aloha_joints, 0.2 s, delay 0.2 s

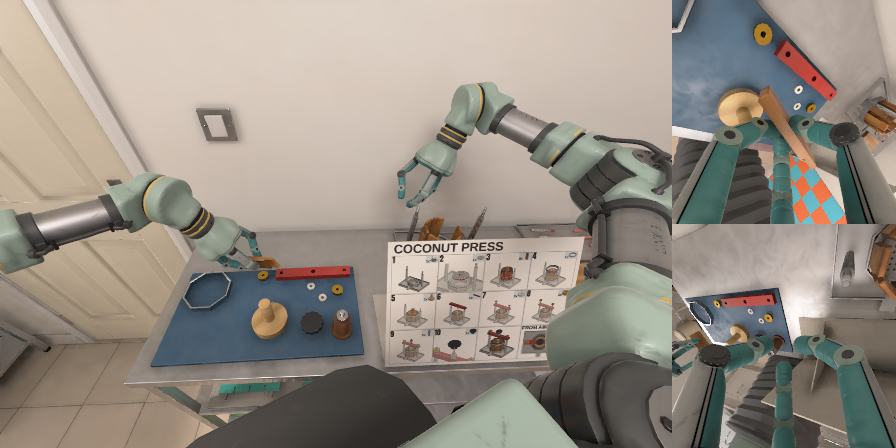R joints 97 68 -87 79 -100 111 -50, 492 -414 266, 3 44 -90, -88 -42 -23, 25, tips 0 -21 146, 18 10 146, -17 10 146. L joints 94 23 -100 89 -91 67 0, 529 -13 177, -2 -45 -89, 74 -60 29, 7, tips 0 15 147, 6 -7 144, -7 -7 143. Torso joints 441. Base. Head -24 41. Camera 103 -36 634, 68 -31 -66, -41 -91 0
[1.632, 0.405, -1.750, 1.559, -1.593, 1.177, -0.005, 0.05, 0.000, 0.015, 0.147, 0.006, -0.007, 0.144, -0.007, -0.007, 0.143, 1.687, 1.182, -1.523, 1.387, -1.754, 1.946, -0.879, 0.18, 0.000, -0.021, 0.146, 0.018, 0.010, 0.146, -0.017, 0.010, 0.146, 0.441, 0.000, 0.000, 0.000, -0.420, 0.722]

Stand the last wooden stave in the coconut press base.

[1.582, 0.265, -1.606, 1.477, -1.528, 1.056, 0.579, 0.00, 0.000, 0.004, 0.142, 0.002, -0.001, 0.140, -0.002, -0.001, 0.140, 1.574, 1.061, -1.358, 1.467, -1.524, 1.769, -0.234, 0.17, 0.000, -0.022, 0.146, 0.017, 0.010, 0.146, -0.017, 0.010, 0.146, 0.442, 0.000, 0.000, 0.000, -0.420, 0.722]
